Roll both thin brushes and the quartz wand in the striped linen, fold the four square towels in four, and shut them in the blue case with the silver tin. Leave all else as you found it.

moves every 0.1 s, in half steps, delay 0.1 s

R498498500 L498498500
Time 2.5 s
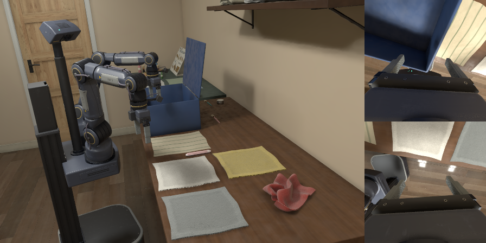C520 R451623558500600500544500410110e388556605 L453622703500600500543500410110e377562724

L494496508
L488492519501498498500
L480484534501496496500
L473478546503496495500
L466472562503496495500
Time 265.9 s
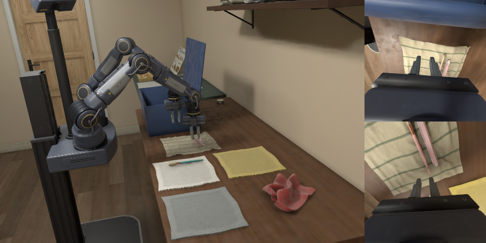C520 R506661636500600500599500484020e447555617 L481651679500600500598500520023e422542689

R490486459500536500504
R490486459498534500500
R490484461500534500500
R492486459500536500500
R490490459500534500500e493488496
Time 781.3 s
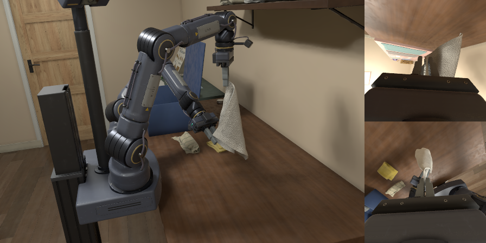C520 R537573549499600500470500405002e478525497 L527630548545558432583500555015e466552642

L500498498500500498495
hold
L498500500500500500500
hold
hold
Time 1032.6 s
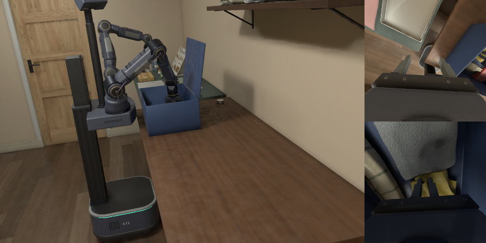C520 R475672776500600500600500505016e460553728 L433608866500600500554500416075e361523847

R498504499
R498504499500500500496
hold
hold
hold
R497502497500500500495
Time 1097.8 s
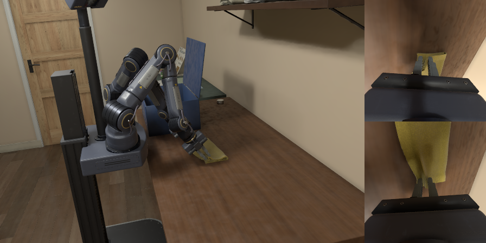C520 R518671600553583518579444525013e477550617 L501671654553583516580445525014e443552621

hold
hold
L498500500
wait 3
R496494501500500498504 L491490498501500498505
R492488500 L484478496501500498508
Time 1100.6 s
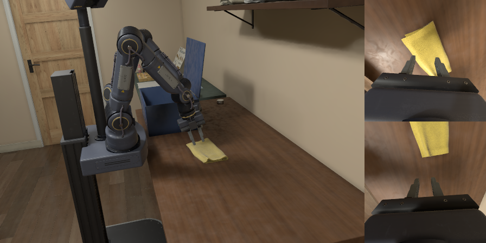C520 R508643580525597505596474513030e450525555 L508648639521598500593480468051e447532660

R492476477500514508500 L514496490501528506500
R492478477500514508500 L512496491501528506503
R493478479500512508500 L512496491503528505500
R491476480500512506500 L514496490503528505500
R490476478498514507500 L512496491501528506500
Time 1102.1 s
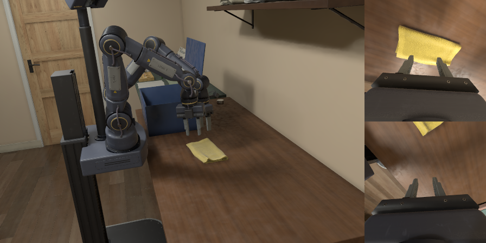C520 R503625562504600500597496477037e436523550 L520646631503600498544497410064e462543667

R492482485499510504500 L509496496503520503500
R495486489499508504500 L505496497502516501500
R496490493499504504497 L503498497500512502500
hold
hold
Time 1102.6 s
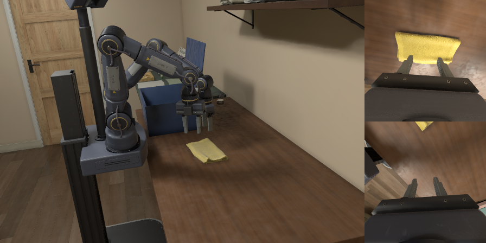C520 R502622559500600499595500470042e435523550 L522646629500600500530500405064e465546667

R496498501500500500507
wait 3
L499498502
hold
hold
L498498500
hold
hold
R496498501
hold
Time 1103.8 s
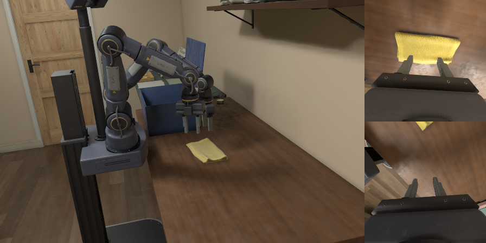C520 R502622559500600499595500470039e435523550 L522645629500600499530499405064e465546667

hold
hold
L494506501500500500505e505506505
L491516498500500500514
L489528497
L486536495500500500520
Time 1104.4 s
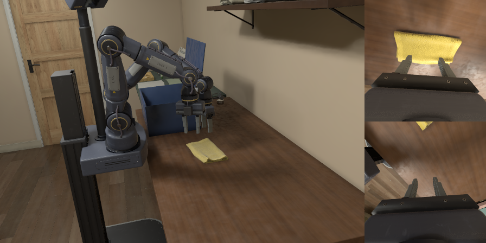C520 R502622558500600499595500470039e435523549 L521648629500600499530499405077e466547667

L482548492
L479554491500502500510
L480558493
L480558495500500500503
L484552496
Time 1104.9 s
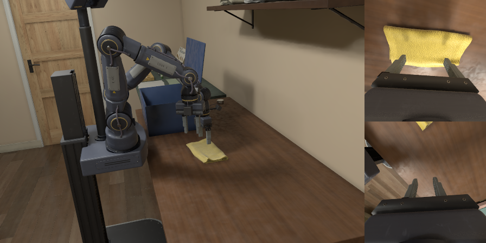C520 R502622558500600499595500470039e435523549 L517662627500600500530500405104e469551664

L489544497
L494532500
L496522501
L496512501
hold
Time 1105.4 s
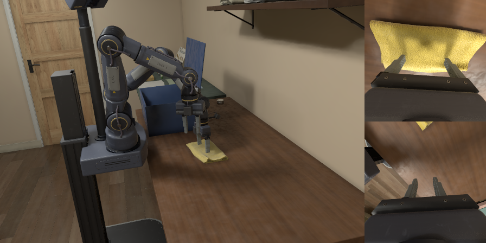C520 R502622558500600499595500470039e435523549 L515671626500600500530500405104e472556661

L498498500
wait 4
L499500502
L499502502
L499504502
hold
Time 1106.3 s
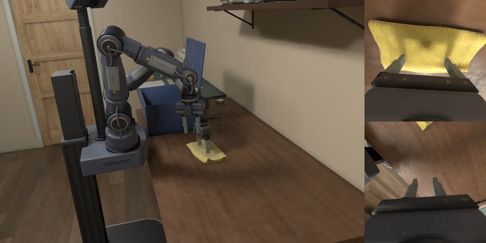C520 R502622558500600499595500470039e435523549 L515672626500600500530500405104e472557661

L498502500
L498502500
L498502500
L498502500
L498502500
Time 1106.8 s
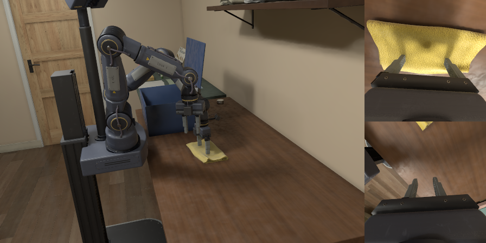C520 R502622558500600499595500470039e435523549 L515673626500600500530500405104e473557660

L497502503
L497502503
L499502502
L498502500
L498502500
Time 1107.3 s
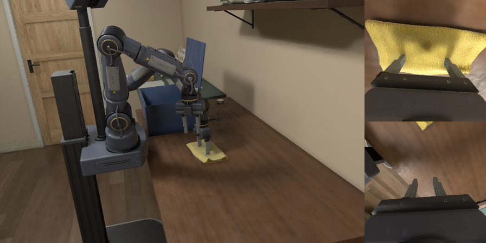C520 R502622558500600499595500470039e435523549 L515674626500600500530500405104e473558660

L498502500
L498502500
L498502500
L498498500
hold
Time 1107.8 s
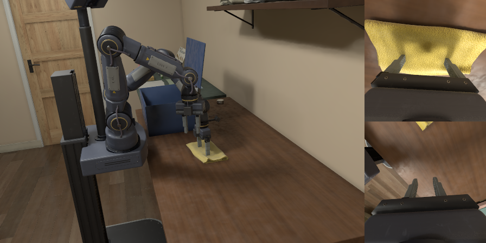C520 R502622558500600499595500470039e435523549 L515675626500600500530500405104e473559660

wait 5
L499500502
hold
L501500504
L503498503
L505498503
L507498502
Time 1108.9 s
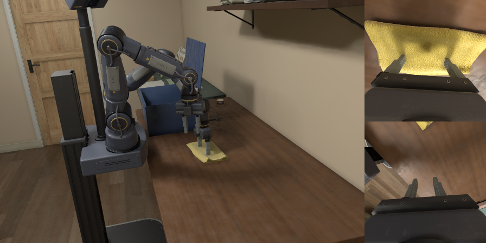C520 R502622558500600499595500470039e435523549 L516674626500600500530500405104e473559660

L507500504
L507500504
L505500505
L503498503501500498500
L502498501
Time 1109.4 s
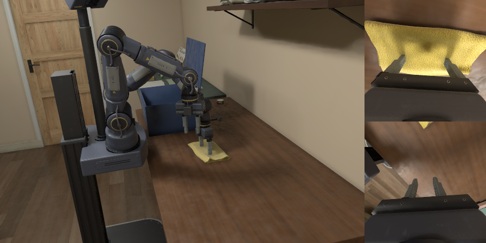C520 R502622558500600499595500470039e435523549 L518674627500600500530500405104e474560661

hold
L500500502
hold
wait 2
L499496502500500500497
L499492502500500500495
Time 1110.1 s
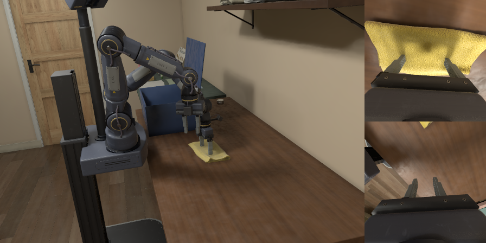C520 R502622558500600499595500470039e435523549 L518674627501600500530500405104e474560660

L500488502
L500486500498500500492
L503484497
L510486498500498500492
L513492495
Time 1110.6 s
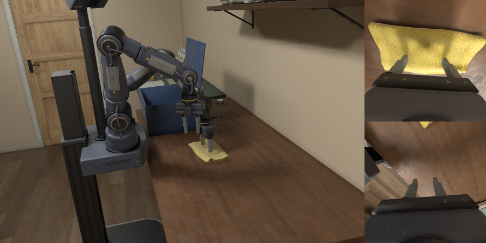C520 R502622558500600499595500470039e435523549 L519671627500600500530500405084e473559661

L513502495500500500492
L509508496
L504510499498500500492
L500508500
L500506500500500500500
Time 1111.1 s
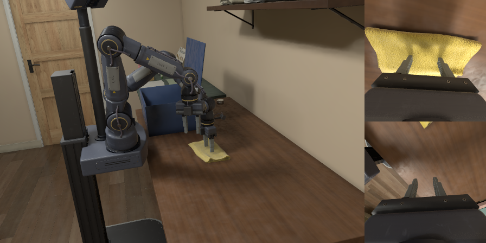C520 R502622558500600499595500470039e435523549 L522673626500600499530500405066e475561660

hold
L498500500
hold
L497498503500500500503
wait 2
L498502500500500500494
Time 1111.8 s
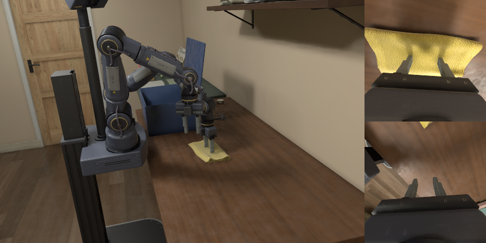C520 R502622558500600499595500470039e434523549 L522673626500600500530500405070e475562660

L498504500
L498506500
L498506500500500500504
L499508502
L499508502
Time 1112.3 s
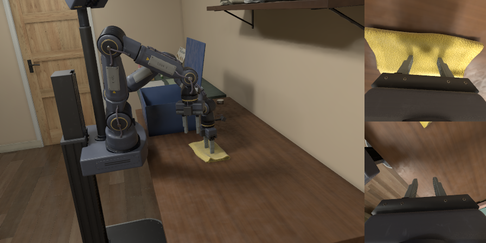C520 R502622558500600499595500470039e434523549 L522675626499600500530500405064e476563660

L499506502500500498496
hold
L499506502500500500500
hold
L497506503500500500495
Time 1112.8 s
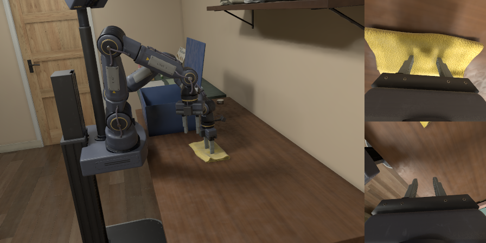C520 R502622558500600499595500470039e435523550 L522675626500600500530500405060e476563660

hold
L496504501
hold
L497506503500500500496
hold
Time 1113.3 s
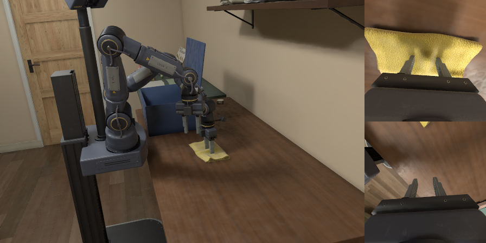C520 R502622558500600499595500470039e435523550 L522675626500600500530500405052e476563660

hold
hold
L497506503500500500496
hold
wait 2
L496506501500500500495
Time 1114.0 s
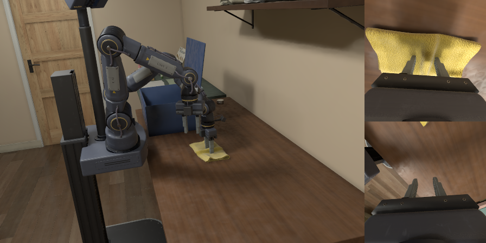C520 R502622558500600499595500470039e435523550 L522675626500600500530500405049e476563660

hold
hold
hold
L497506503500500502496
hold
hold
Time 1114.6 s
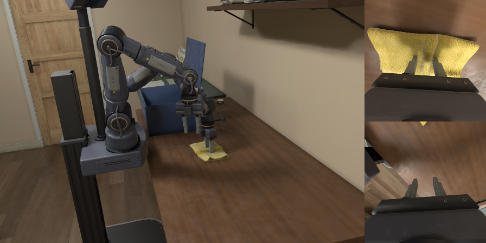C520 R502622558500600499595500470039e435523550 L522675626500600500530500405040e476563659

hold
L496506501500500500495
hold
hold
hold
L497506503498500500496
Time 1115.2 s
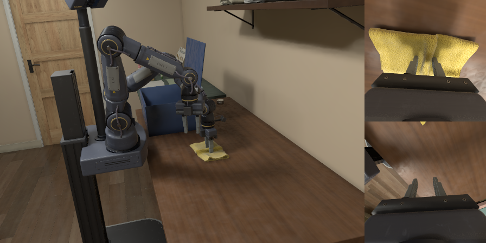C520 R502622558500600499595500470039e435523550 L522675626500600500530500405036e476563659

hold
L497506503500500500500
hold
L496506501500500500495
hold
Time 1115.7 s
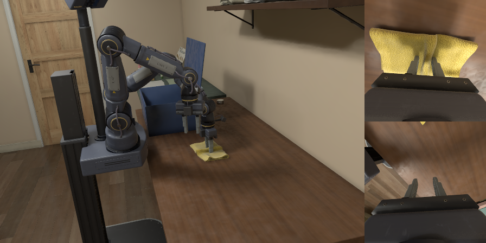C520 R502622558500600499595500470039e435523550 L522675626500600500530500405029e476563660

hold
hold
L497506503500500500495
hold
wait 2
L497506503500500500495
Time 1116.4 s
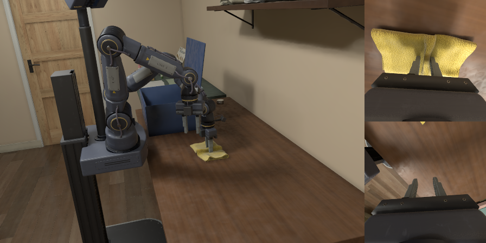C520 R502622558500600499595500470039e435523550 L522675626500600499531499405025e476563660

hold
hold
hold
L497506503500500502494
hold
hold
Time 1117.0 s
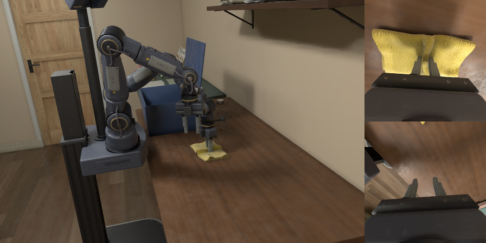C520 R502622558500600499595500470039e435523550 L522675625500600499530499405018e476563660

hold
L497506503500500500494
hold
hold
hold
L497506503502500500493
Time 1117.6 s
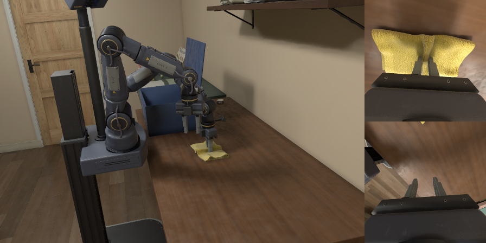C520 R502622558500600499595500470039e435523550 L523675625500600499530499405015e476563660

hold
hold
hold
L495506503500500500493
hold
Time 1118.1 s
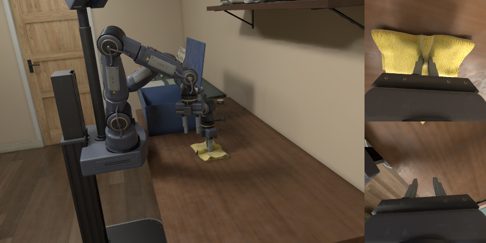C520 R502622558500600499595500470039e435523550 L523675625500600500530500405013e476563659

L497506503500500500494
L497506503500500500494
L497506503500500500494
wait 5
L497492503
L495484503
L495472503
L496458501
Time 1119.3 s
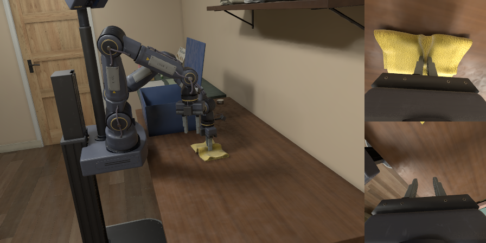C520 R502622558500600499595500470039e435523550 L522673626500600500530500405009e475562660

L498438500
L494428501
L495424503500500502500
L493424504
L493426506
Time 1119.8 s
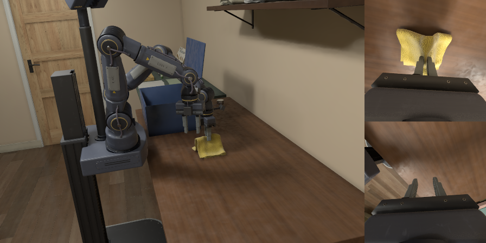C520 R502622558500600499595500470039e434523549 L522658626500600500530500405009e470553663

L491426506
L490426509
L488426511
L487424514
L486428516
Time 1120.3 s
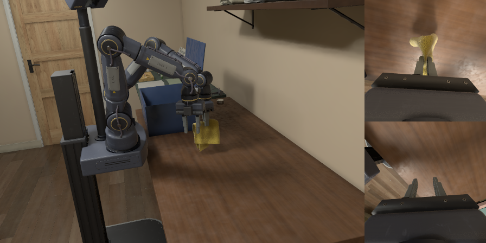C520 R502622558500600499595500470039e435523549 L520638627499600500530500405009e462543667

L485430520500502500500
L482430525
L479434532500502500500
L478436536500504500500
L479438540
